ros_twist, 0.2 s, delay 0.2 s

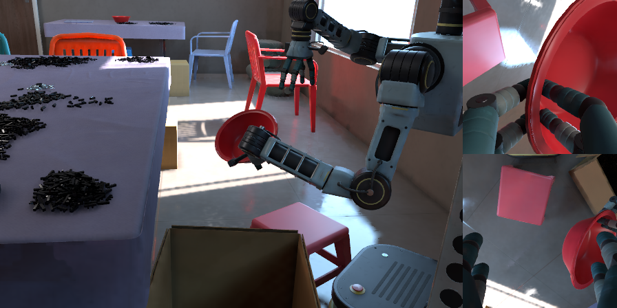R 457 38 833, 0 0 -100, 0 100 0, 112, tips 19 -66 131, 19 66 131, -19 66 131, -19 -66 131. L 476 210 632, 45 -75 -48, 69 -5 72, 0, tips 18 4 129, 19 -8 130, -19 -7 129, -19 5 130. Camera -205 1221 1088, 57 -74 -35, -78 -62 3

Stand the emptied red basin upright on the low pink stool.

right_twist: {linear: {x: 0.000, y: 0.000, z: 0.000}, angular: {x: 0.00, y: 0.00, z: 0.00}}
right_gripper: {position: 0.112}
right_thumb: {thumb_x: 0.000, thumb_y: 0.000, thumb_z: 0.000}
right_index: {index_x: 0.000, index_y: 0.000, index_z: 0.000}
right_middle: {middle_x: 0.000, middle_y: 0.000, middle_z: 0.000}
right_ring: {ring_x: 0.000, ring_y: 0.000, ring_z: 0.000}
left_twist: {linear: {x: -0.035, y: -0.159, z: -0.160}, angular: {x: 0.52, y: -0.14, z: -0.40}}
left_gripper: {position: 0.000}
left_thumb: {thumb_x: 0.000, thumb_y: 0.000, thumb_z: 0.000}
left_index: {index_x: 0.000, index_y: 0.000, index_z: 0.000}
left_middle: {middle_x: 0.000, middle_y: 0.000, middle_z: 0.000}
left_ring: {ring_x: 0.000, ring_y: 0.000, ring_z: 0.000}
